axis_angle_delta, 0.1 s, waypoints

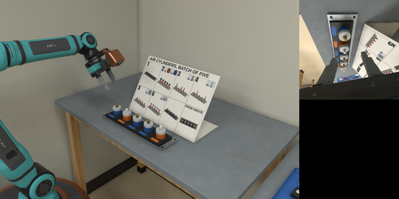R 460 91 167, 39 -37 -84, 78 62 9, 56. Base. Camera 161 -1068 664, 36 83 -43, 92 -39 1

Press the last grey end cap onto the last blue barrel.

position: -0.1 0.2 0.4; rotation: -0.94 0.32 -0.08 0.9
base: 0.0 0.1 0.0
